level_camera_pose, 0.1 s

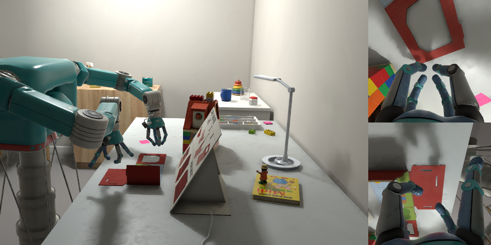R -263 460 1255, 0 100 0, -69 0 73, 36, tips 0 -25 111, 90 0 114, 0 25 111, -90 0 114. L -113 484 1586, 14 99 -6, -94 11 -32, 20, tips 0 17 123, 17 0 123, 0 -17 123, -17 0 123. Base. Camera 538, 0 23 97, 100 -2 0
R434615564500600500431500573036t500500500i500500500m500500500r500500500 L472621647514599494406511468020t500500500i500500500m500500500r500500500 B500500500

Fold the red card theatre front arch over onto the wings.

R435616564500600500431500572036t500501500i504500496r496500496 L472622647514599494406511468020m500500501
